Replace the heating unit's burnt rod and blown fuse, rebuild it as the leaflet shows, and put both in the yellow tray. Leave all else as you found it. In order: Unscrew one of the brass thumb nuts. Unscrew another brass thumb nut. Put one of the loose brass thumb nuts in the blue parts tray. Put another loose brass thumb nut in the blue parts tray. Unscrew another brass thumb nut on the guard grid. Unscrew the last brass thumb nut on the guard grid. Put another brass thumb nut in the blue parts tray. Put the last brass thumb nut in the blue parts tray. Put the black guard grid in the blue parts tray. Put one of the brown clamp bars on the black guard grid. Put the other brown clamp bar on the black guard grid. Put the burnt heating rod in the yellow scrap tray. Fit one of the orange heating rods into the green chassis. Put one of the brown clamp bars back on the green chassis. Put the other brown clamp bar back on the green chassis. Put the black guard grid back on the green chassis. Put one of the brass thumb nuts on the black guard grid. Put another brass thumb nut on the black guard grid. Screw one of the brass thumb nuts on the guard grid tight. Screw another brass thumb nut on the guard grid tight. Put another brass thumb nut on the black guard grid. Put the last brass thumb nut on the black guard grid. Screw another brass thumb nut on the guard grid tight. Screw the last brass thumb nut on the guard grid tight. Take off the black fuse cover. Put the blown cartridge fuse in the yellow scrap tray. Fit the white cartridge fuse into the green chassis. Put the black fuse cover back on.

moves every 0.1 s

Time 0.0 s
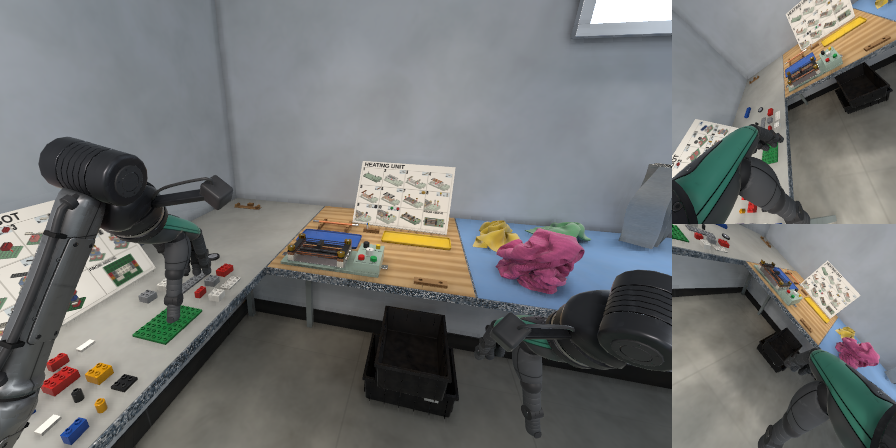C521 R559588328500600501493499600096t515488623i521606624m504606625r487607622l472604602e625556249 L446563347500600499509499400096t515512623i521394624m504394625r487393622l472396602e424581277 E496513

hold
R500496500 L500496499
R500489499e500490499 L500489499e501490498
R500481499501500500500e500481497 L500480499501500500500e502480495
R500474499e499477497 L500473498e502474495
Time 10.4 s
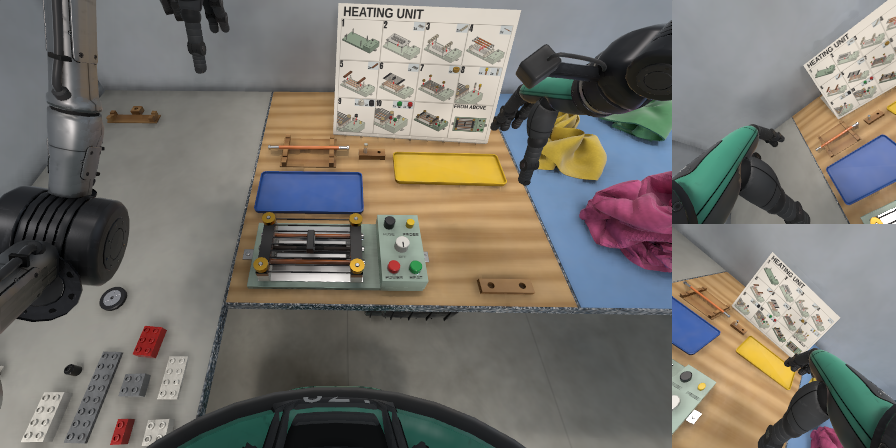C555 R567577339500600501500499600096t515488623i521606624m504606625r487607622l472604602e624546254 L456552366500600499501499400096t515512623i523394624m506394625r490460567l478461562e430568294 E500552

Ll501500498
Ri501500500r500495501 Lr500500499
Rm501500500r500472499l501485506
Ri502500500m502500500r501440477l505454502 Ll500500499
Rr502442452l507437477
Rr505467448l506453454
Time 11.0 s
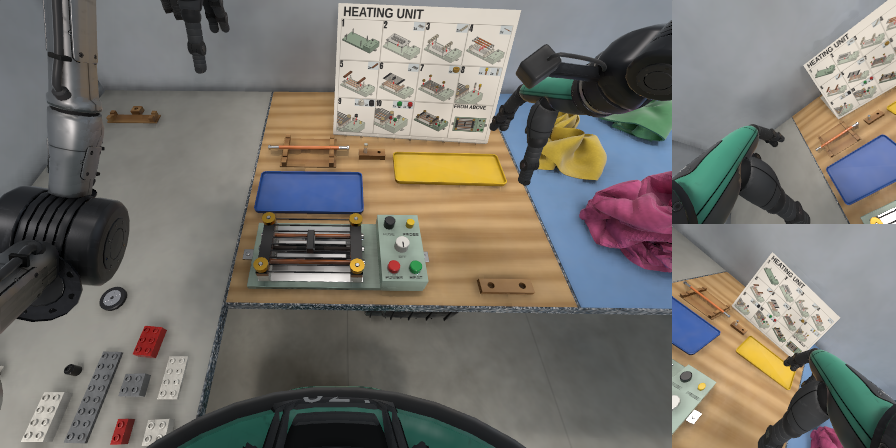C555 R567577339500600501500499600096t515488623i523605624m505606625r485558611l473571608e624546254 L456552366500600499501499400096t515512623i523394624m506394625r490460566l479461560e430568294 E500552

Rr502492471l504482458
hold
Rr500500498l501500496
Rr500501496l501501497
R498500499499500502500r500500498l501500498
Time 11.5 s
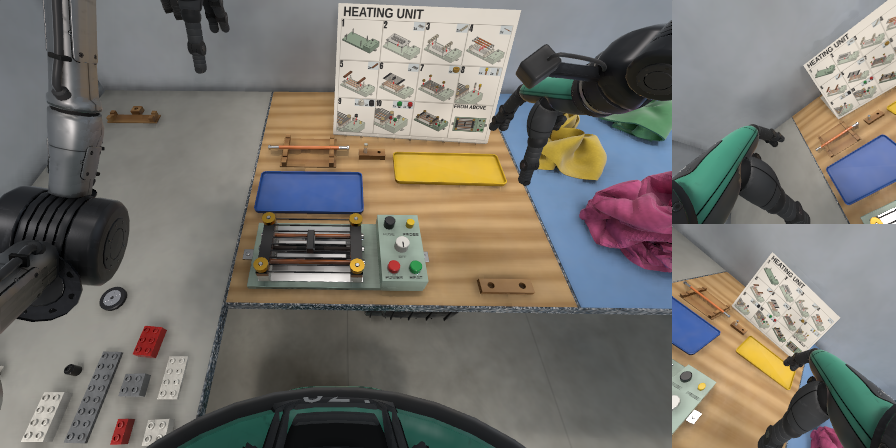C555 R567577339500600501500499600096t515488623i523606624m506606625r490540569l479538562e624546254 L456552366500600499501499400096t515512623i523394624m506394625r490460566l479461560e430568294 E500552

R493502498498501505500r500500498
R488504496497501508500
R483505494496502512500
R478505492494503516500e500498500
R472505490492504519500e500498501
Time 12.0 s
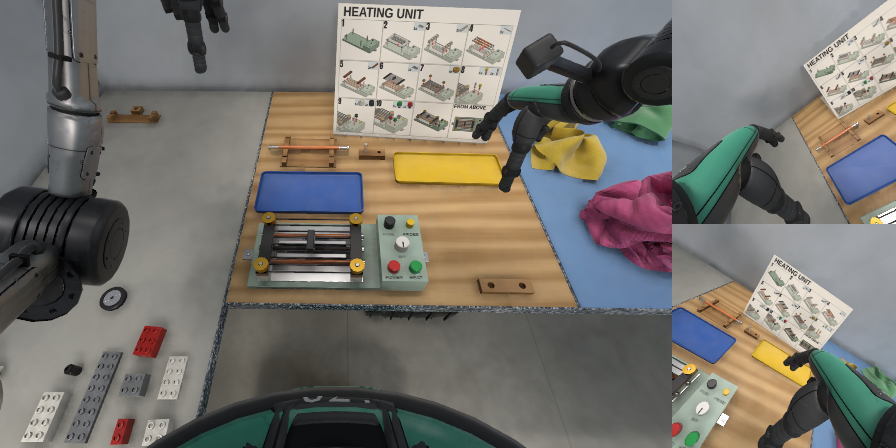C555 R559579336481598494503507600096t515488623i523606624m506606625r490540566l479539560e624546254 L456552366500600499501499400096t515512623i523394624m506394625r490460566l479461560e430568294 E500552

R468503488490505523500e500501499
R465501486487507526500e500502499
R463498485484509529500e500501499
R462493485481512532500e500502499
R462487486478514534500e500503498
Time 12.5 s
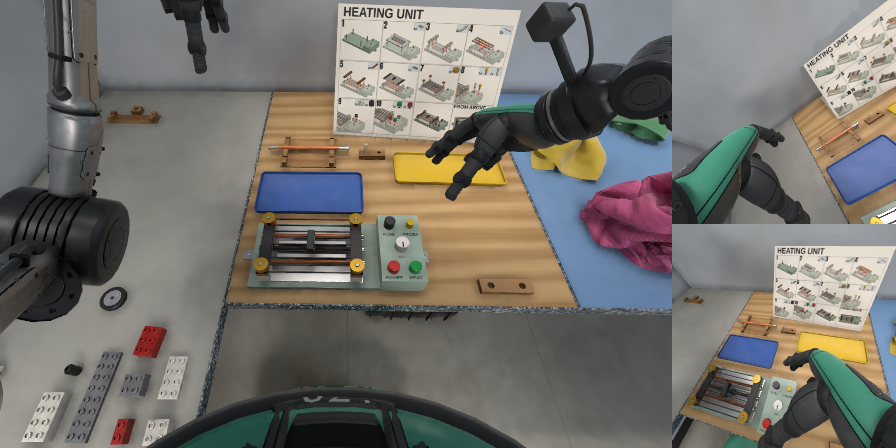C555 R540579329440577479507531595096t515488623i523606624m506606625r490540566l479539560e624547254 L456552366500600499501499400096t515512623i523394624m506394625r490460566l479461560e430568294 E500552

R463483488474516536500e500502499
R466478492470518537500e500501499
R472474497466519538500e500502499
R478472503463521539500e500503498
R486472511459523539500e500504497
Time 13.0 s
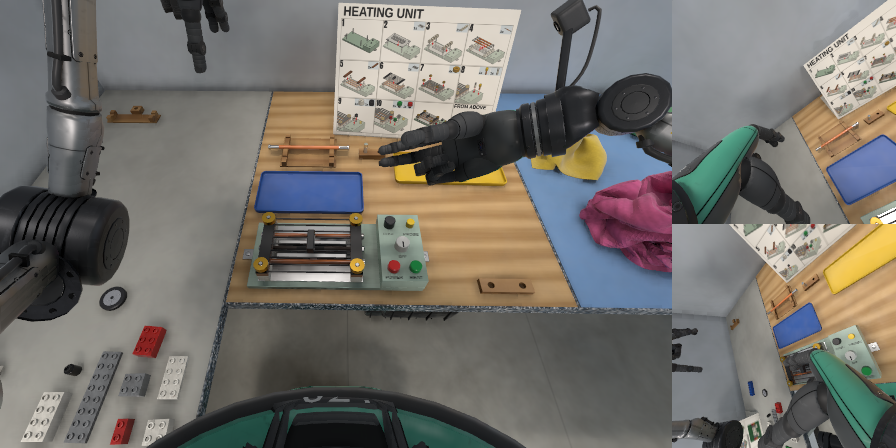C555 R521565326402508483496578562096t515488623i523606624m506606625r490540566l479539560e624548253 L456552366500600499501499400096t515512623i523394624m506394625r490460566l479461560e430568294 E500552

R493473518456523539500e499504499
R500477525454523539500e499504500
R506482531454524539500e498506501
R511488535454524539500e497507502
R515496537454524539500e496508503
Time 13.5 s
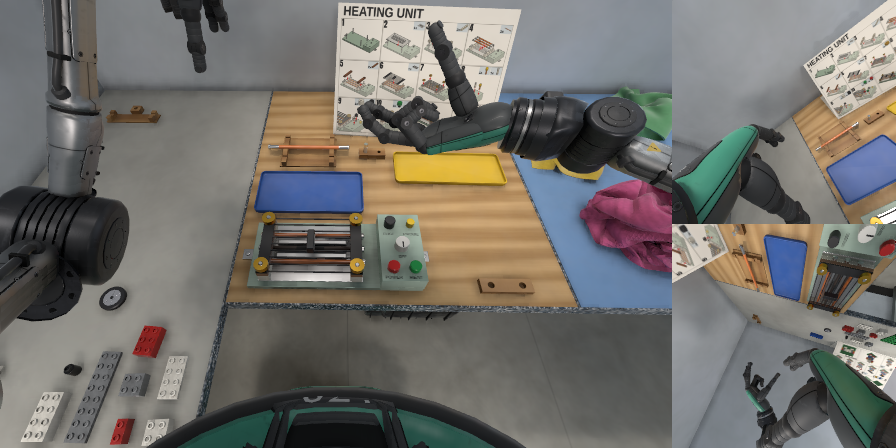C555 R522550343432450554438579495096t515488623i523606624m506606625r490540566l479539560e623551254 L456552366500600499501499400096t515512623i523394624m506394625r490460566l479461560e430568294 E500552

R518505537455524537500
R518513533456524535500
R516521527456524533500
R512529519457522530500e492513508
R507535510457520526500e491516508
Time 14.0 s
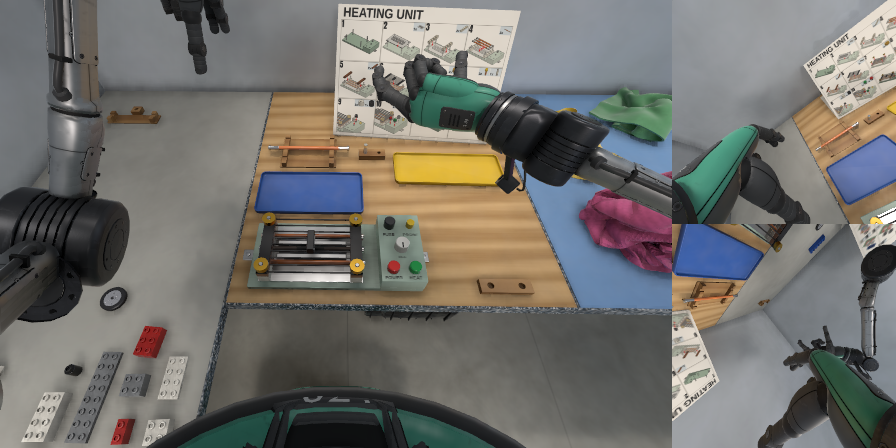C555 R533559360487487598403520490096t515488623i523606624m506606625r490540566l479539560e620557257 L456553366500600499501499400096t515512623i523394624m506394625r490460566l479461560e430568294 E500552

R500540499457518522500e490515508
R494541488458515518500e490513509
R489540478459512515500e490512508
R485537469460509512500e490511508
R483530464462506510500e490509508
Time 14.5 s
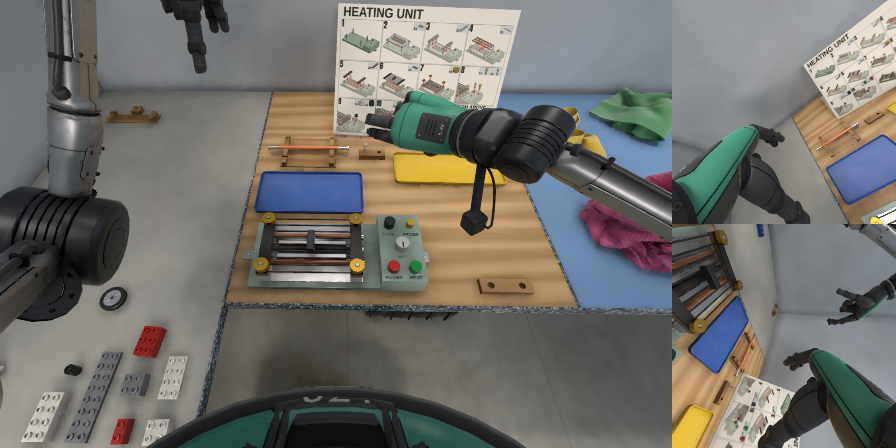C555 R530586352506567574403486521096t515488623i523606624m506606625r490540566l479539560e615564261 L456552366500600499501499400096t515512623i523394624m506394625r490460566l479461560e430568294 E500552

R483526461464503507500e491509508
R484520459468501505500e491508507
R485514460471500504500e492507506
R487509462474499502500e492506506
R490505466478498501500e493505505
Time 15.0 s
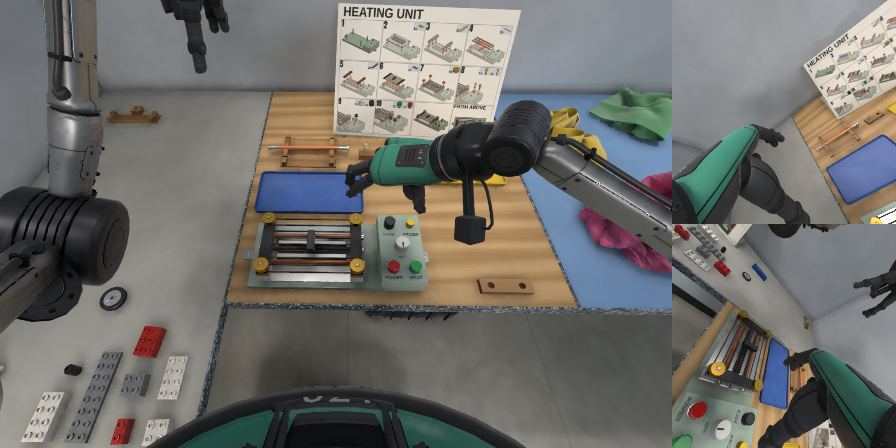C555 R522597329500597524405492530096t515488623i523606624m506606625r490540566l479539560e610568264 L456552366500600499501499400096t515512623i523394624m506394625r490460566l479461560e430568294 E500552

R492502471483498501500e495504504
R494501477486498500500e496504503
R496500483490498500500e496503503
R498499490494499500500
hold
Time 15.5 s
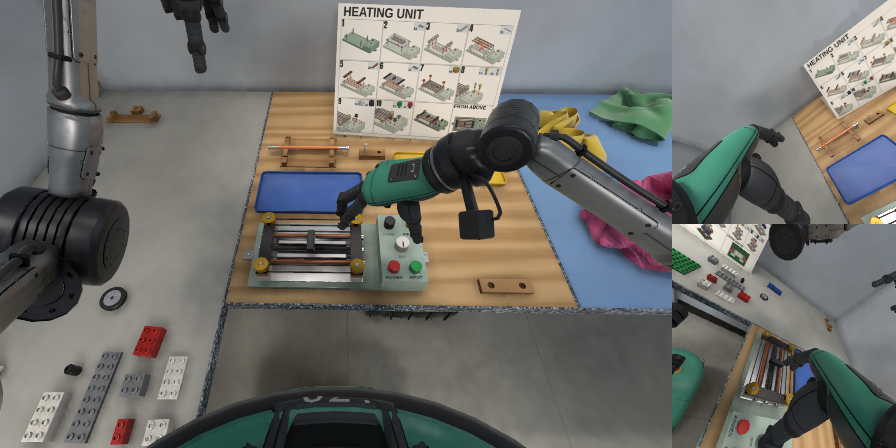C555 R519598316499600501404499528096t515488623i523606624m506606625r490540566l479539560e608570266 L456552366500600499501499400096t515512623i523394624m506394625r490460566l479461560e430568294 E500552

R500499499499500500500
hold
hold
R498502500t500503501i500494501m500497500 L502507493500508500500t500497501i501506501m500503500
R497504499500501500500t500509501i500488501m500491500 L504515485500516500500t500491501i501512501m500509500
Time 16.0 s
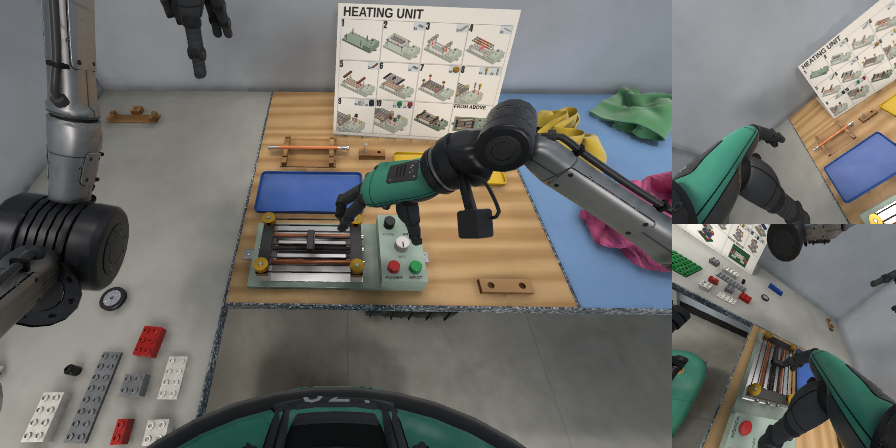C555 R518598316499600500404499528096t515489623i523602625m506604625r490540566l479539560e608570266 L456554364500600499493499400096t515511623i524398625m506396625r490460566l479461560e429569293 E500552

R496505498t500512501i501486501m500488500 L505523477500524500500t500488501i500514501m500512500
R496505498500502500500t500511500i501488500m500488500 L505529472500530500500t500489500i500512500m500512500
R495506498500502500500t500511500i500489500m500488500 L505533470500533500500t500489500i500511500m500512500e474521471
R494508499500502500500t500513500i500489500m500488500 L506534469500535499500t500487500i500511500m500512500e464513469
R494509499500504500500t500514500i500488500m500488500 L506534468499535499500t500486500i500512500m500512500e471511470
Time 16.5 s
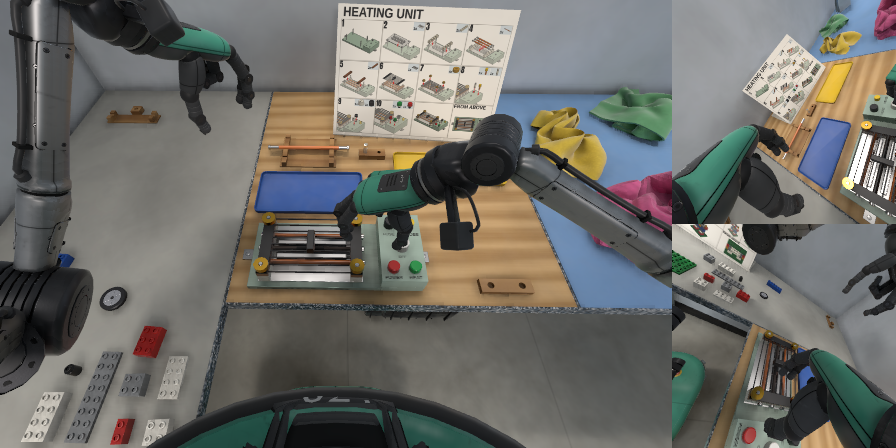C555 R516602315499600500405499532059t515509624i524581626m506585625r490540566l479539560e607572266 L459571349499600500439499421059t515491624i524419626m506415625r490460566l479461560e418580279 E500552

R495510499501505500500t500512500i500490500m500488500 L506534467499535499500t500488500i500510500m500512500e484513473
R495512499501505500500t500509500i500495500m500495500 L507534467499535500500t500491500i500505500m500505500
R495513499500506500500t500502500i500497500m500495500 L508534468499534500500t500498500i500503500m500505500
R496512499500508500500t500502500m501497500 L509534470499534499500t500498500m500503500e489505481
R497511499500508500500t500503499i500496499m500497499l500501500 L509534470499535499500t500497499i500504499m500503499l500499499e485500485
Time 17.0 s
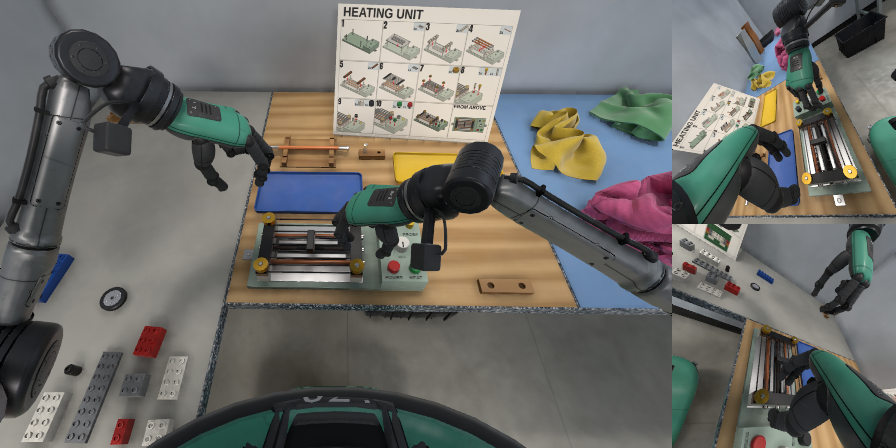C555 R513608315499600500409499542041t515518624i524573626m506575625r490540566l479539560e605575264 L463588333499600500405499468041t515482624i524427626m506425625r490460566l479461560e411586266 E500552

R497511499500507500500t501516497i499492498m500492498r500500497l500501498 L507534470499535500500t501484497i499508498m500508498r500499498l501499498
R498510499500507500500t500502500i500499500m500498500r500500499l500501500 L505533470499534500500t500498500i500501500m500501500r500499500l501500500e489499490
R500508499500507500500t500497501i500503501m500501501r500500501 L505530473500531500500t500503501i500497501r500500501e488495494
R500507499501507500500l500500501 L504528478500528500500l500500501e493496497
R500506499501506500500r500500501 L503527485499526500500e498497503
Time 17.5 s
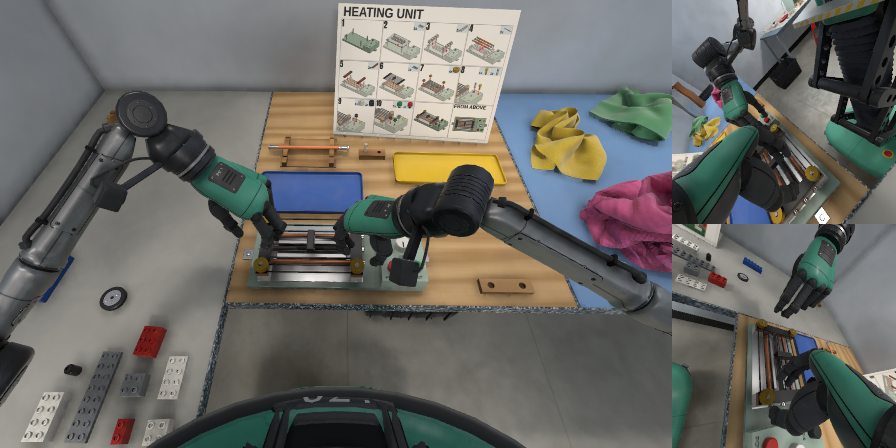C555 R512613314499600500416499554036t515522624i524572626m506573625r490540566l479540559e604578261 L466605319499600501404499527036t515478624i524428626m506427625r490460566l479461560e405584261 E500552

R500505500500505500500i500501500 L502527490499525500500i500499500e497493508
R500504501500503500500 L501523495499521500500e499494509
R500503500500502500500 L500517499500515500500
L501509500500508499500
hold
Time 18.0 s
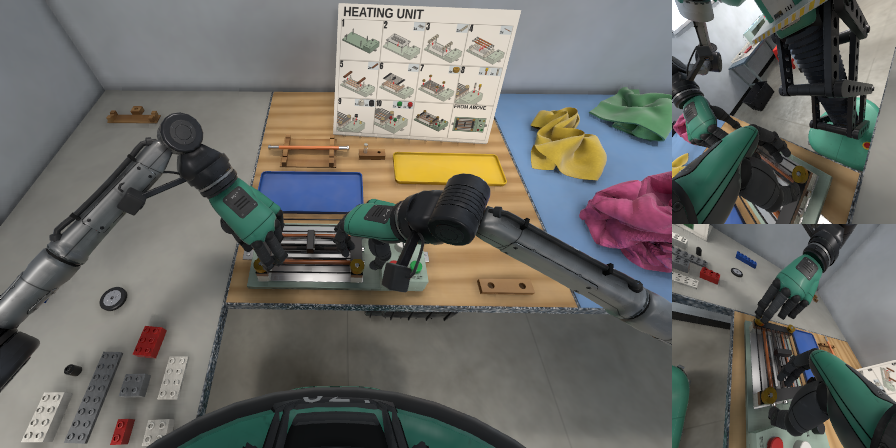C555 R512615314499600500419499559038t515520624i524573626m506573625r490540566l479540560e604579259 L467616316500600500418500558037t515480624i524427626m506427625r490460566l479461560e405583265 E500552

L500500499
R500500500
R500500500500502500500 L500500500500502501500
R499501500500509500500 L500501500500508501500e498492510
R499502500500516500500 L500502500500516500500e495484517
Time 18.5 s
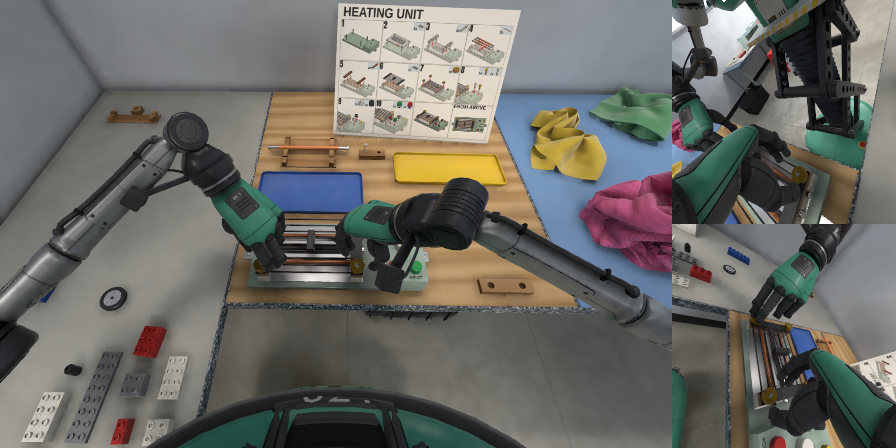C555 R512615314499600501425499566038t515520624i524573626m506573625r490540566l479540560e603580259 L467616316499600500424499565037t515480624i524427626m506427625r490460566l479461560e405581267 E500552

R499503499500525499500 L499503500500526500500e498479525
R499505499500534499500 L499505500500534500500e502476530
R498507500500542500500 L499507500500541500500e507471535
R497508500500547499500 L499508500499546500500e510467537
R498508500501549499500 L499508500499548500500e514465535
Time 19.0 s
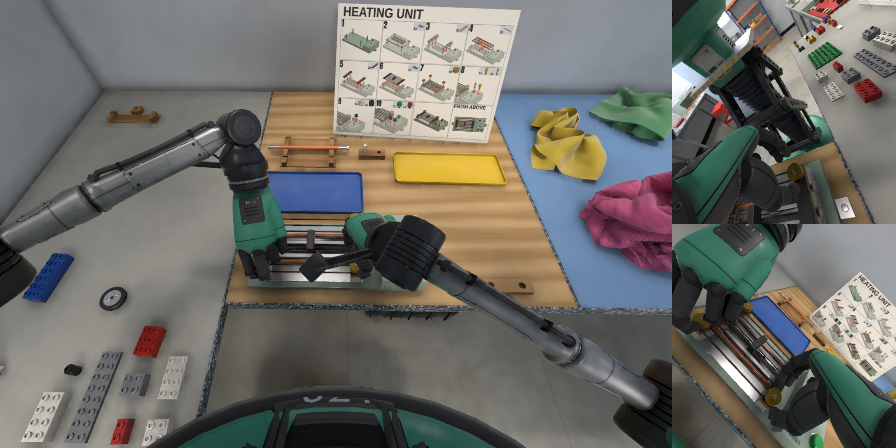C555 R510619314499600500488500599038t515520624i524573626m506573625r490540566l479540560e590592253 L467620316499600501487499599037t515480624i524427626m506427625r490460566l479461560e407567283 E500552

R499509500501548499500 L499509500500546500500e516466531
R499509499500541499500 L500508500500541500500e516468525
R499508498500534499500 L500508499499534500500e515474520
R500506499500525499500 L500506499499524500500e511479514
R500505500500517499500 L500504499500516500500e508485509
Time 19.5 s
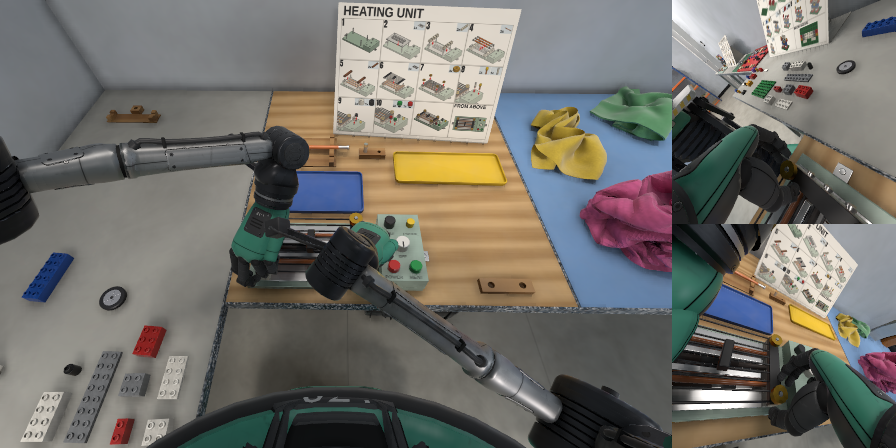C555 R510623314500600501550499587038t515520624i524573626m506573625r490540566l479540560e570600251 L467624315500600500548500588037t515480624i524427626m506427625r490460566l479461560e415551296 E500552

R500502500500509499500 L500501500500508500500
hold
L500500499500500500500
hold
Rt500503500i500497500m500497500 Lt500497500i500503500m500502500
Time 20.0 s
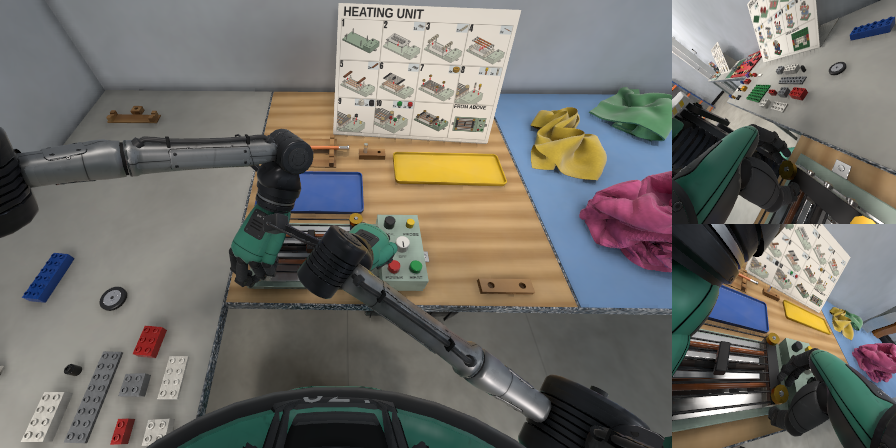C555 R510623314501600501554499584038t515520624i524573626m506573625r490540566l479540560e567601251 L467624315500600500552500585037t515480624i524427626m506427625r490460566l479461560e416549297 E500552

R500500500500498500500t500509500i500491500m500492500 L499499500500499500500t500491500i500509500m500508500
R500500500500497500500t500504500i500498500m500498500 L499499500500498500500t500497500i500502500m500501500
R500500500500497500500t501513497i499494498m500494498r500501498l500500498 L499499500500497500500t501487497i499506498m500505498r500500498l500500498
R500500500500497500500t500503500i500496500m500496500r500501500l500499500 L500500500500497500500t500497500i500504500m500503500r500500499l500501500
Rt499498500 L500500500500498500500t499500500
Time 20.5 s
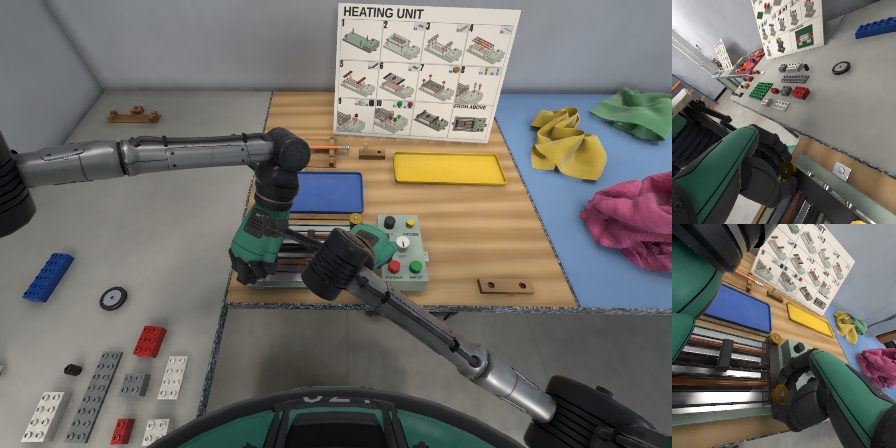C555 R510623314501600501550499587022t516528624i523565625m506565625r490541566l479539559e568600251 L467624316500600500549500587022t516472624i523435625m506434625r490460565l479461559e415550297 E500552

R500499500500494500500i501503501m500497501r500500501 L500500499500494500500t499503501m500503501r500500501l500500501
R500500500500475500500t501512497i499495498m500495498r500500499l500501499 L500500500500476500500t500496499i500502499m500501499
R500500501500456500500t502525492i498490496m500490495r500500497l501501498 L499500500500456500500t501483495i499508497m500507497r500500498l500499498e480504488
R500500500500447501500t503532488i498485495m500487494l501501497 L500500500500447500500t503472490i498513495m500512495r500500497l501500497
R500499500500445501500r500500497e557470509 L500499500500445500500t504470488i498514495m500512495l501500497
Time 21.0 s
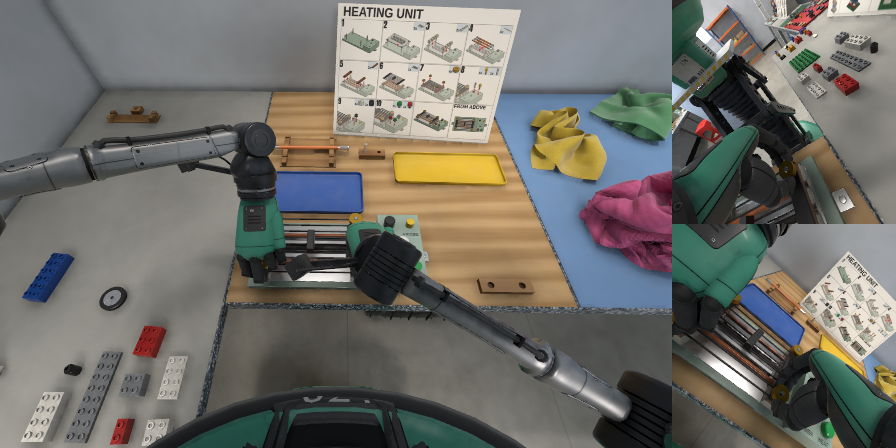C555 R510624314501600501496499600016t516531624i523562624m506561624r490541564l479540557e585595251 L466624316499600501495499600017t513470624i524438625m506437624r490460564l479461558e408551292 E500552

R500499500500444501500r500500497l500500498 L499499499500444499500t506471488r500500497l501499497
R500500501500444501500l500500498 L499499499500444499500r500500497e463497469
R500500500499445501500t502528488i498489496r500500497l500500498 L499499499500445500500l500500498
R500500500499445501500t501526490i498490497m499489495l500501498 L500500499501445500500t507471489r500500497l500500498
R500500500499445501500t501524491i498491497r499500497l500501498 L499500499501445499500t507473490m499511496l500500498
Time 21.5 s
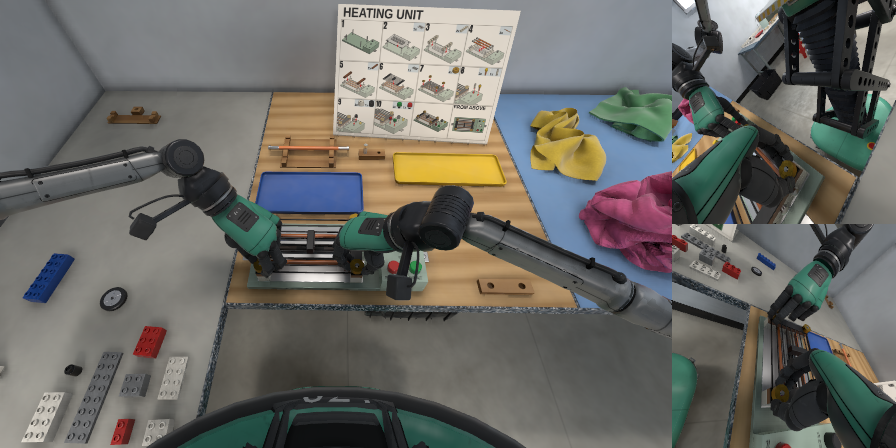C555 R511624314501600500407500538017t517531624i524563625m506563625r491541560l479540554e604577262 L466624316498600500407498536017t513469624i525437625m506437624r490460560l479460554e390551276 E500552

R500500500500446501500t501523492i498492498m499489496l500501498 L499500499501446499500t506475491i497513496m499510497r500499497l500499498e473487466
R500500500500452501500t500522492r500501497l500501498 L499500499501452500500t506477492i497512496m499509497l500499498
R500500500499458501500t500521493m500490496r500501498 L499500499501458500500t506480493m500508497
R499500500499461501500i499491497l500501499 L500500499500461499500t505482494i498511497m500507497r500499499l500499498
R499500500499461500500t500520493r500501499 L500501499500462499500t504483495e494508481
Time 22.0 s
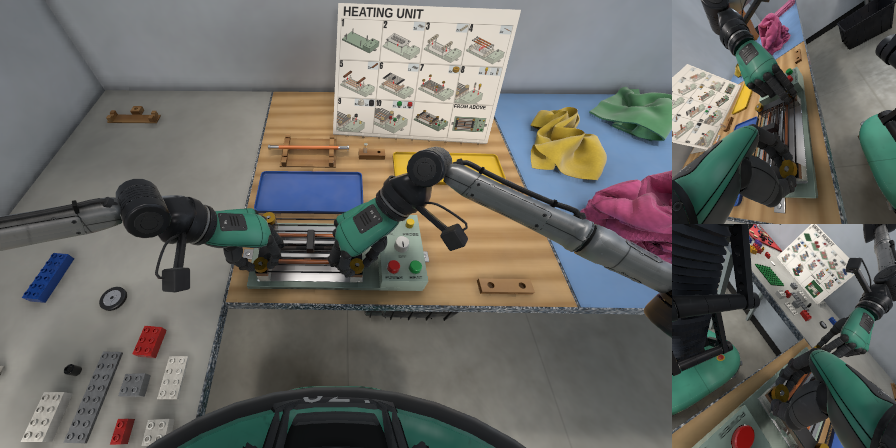C555 R511623315499600500410499456018t517531624i523563625m505563625r490542557l478542551e597573276 L466624315499600499411499455018t515469624i524436625m506437624r490459557l478459551e380546262 E500552

R499500500500461499500 L501501498500463500500r499499499e497519480
R499500500500460499500t500522492r500502499 L501501498501461501500t503480493i498512496r499499499e502526483
R499500500500455500500t500524491i498490497m501489495 L501501499501455501500t504480493e507533486
R500500500500450500500t500525491m500488495 L500501500501449501500t504479493m500507497r500499499
R499500499500446499500m500488495 L500501500501445501500t505477492i498513496m500508497
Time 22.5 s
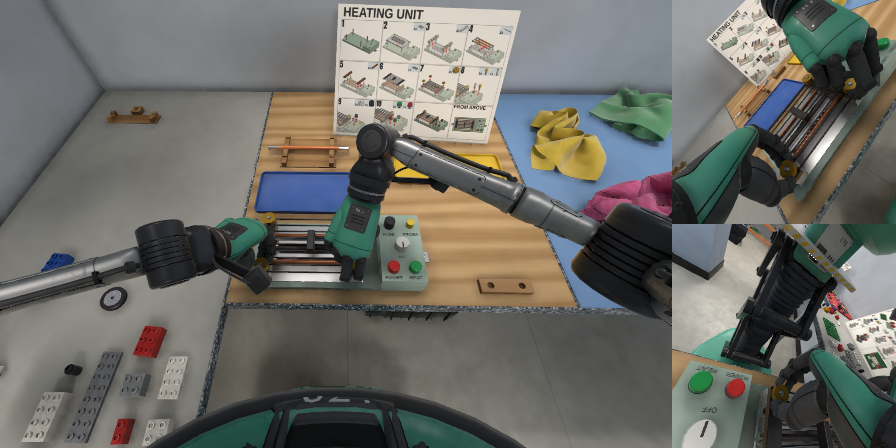C555 R511623316499600500474499404018t517531624i523563625m505563625r490543556l478542551e581570289 L466624315500600498474498403017t515469624i524437625m506438624r490458556l478458550e382560255 E500552

R499500499500445499500e465475528 L500501500501444501500t505476491i498514495m500509496
R499500499500445499500e469459531 L500501501501444501500
R500500500500450499500t499524491i499491497m500490496e472458526 L500500501500449501500
R500500500500470499500 L500500500500470501500
R500500500500490499500t498522492i499492497m500491496 L500500500500490501500t506474490m499507497
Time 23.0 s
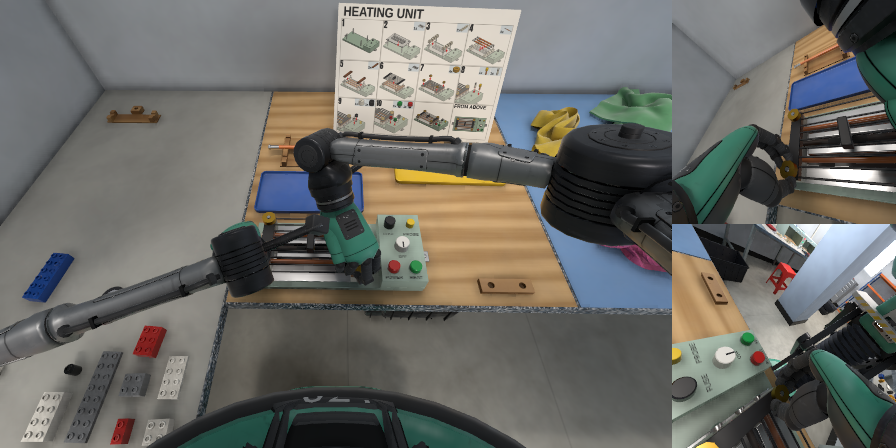C555 R510623316500600499549499413017t517530624i523563625m505563625r490543556l478542551e566555301 L466624315502600499550498413017t514470624i525437625m506438624r490457556l478458550e399580260 E500552

hold
Rt498521493i499493498 Lt505475491i497513496
Rt499515495i499495498m501493497 Lt503483494i498509497m500505498
Rt500504499i500499500m500498499 L500500501500501501500t501495499i499503500m500501500
R500500499500502500500t501499500i500501500m499500500 L500500500500502501500t500501500i501500500m500499500
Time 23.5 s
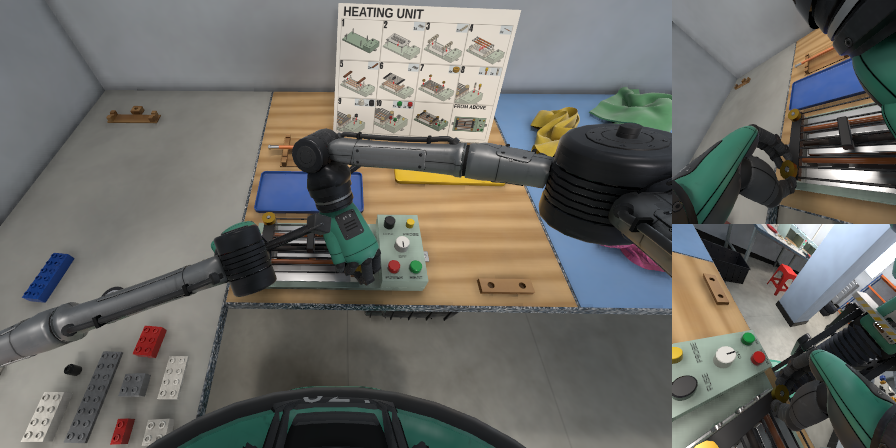C555 R510623316500600499549499413019t516529624i524563625m506564625r490543556l478542551e566555301 L466624315500600499550499414019t515471624i524437625m505438624r490457556l478458550e399580260 E500552

R501500499500504500500t500499500i500501500m499501500e502497501 L501500500500503500500t500501500i500499500m500498500
R501500500500509500500t500499500i500502500m500502500 L501500500500509500500t500501500i500498500m500498500
R500500500500527500500t500499500i500503500m500503500 L500500500500528500500t500502500i500498500m500497500
R500500500500546500500t500494500i500507500m500506500r500499502l500499501 L500500500500546500500t500506500i500494500m500494501r500501502l500501501
R500500500500554500500t500492499i500508500m501507500r500498504l500498503e536508487 L500500499500554500500t500508500i500493500m501492501r500501504l500501503e460453486
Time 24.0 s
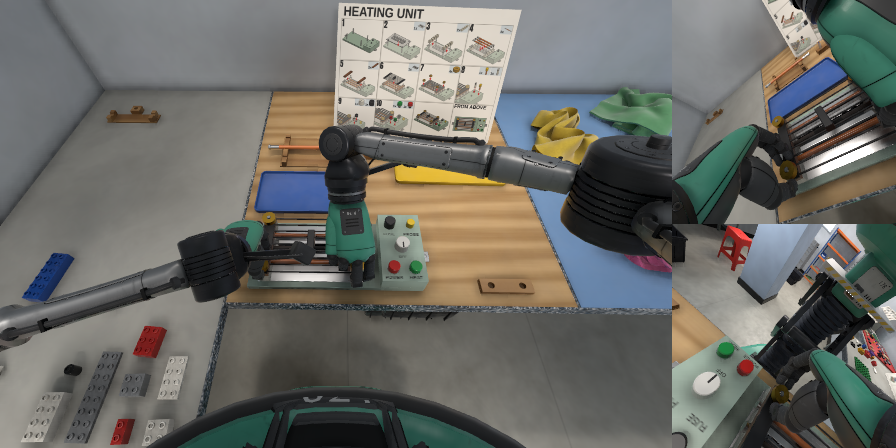C555 R511623316500600499501499400030t516524624i524569625m505569625r490543557l478541552e573556299 L466624315499600499503499400029t515476624i525432625m505432624r490458557l478459551e390572257 E500552

R500499500500555500500t500493500i500505501r500497507l501498506 L500499499500556499500t500506500i499494500r500502507l501502506
R501499501500554500500t499498500r500498506l501498506 L500499498500554499500t500502500r500502506l501502507
R501500501500551501500r500499505e543502478 L500499499500551498500r500501505e485465501
R501500500501546501500r500500503l500500503 L500499500500546498500r500500503l500500503e492468511
R500500500501541501500r500500502 L499499502500540499500r500500502
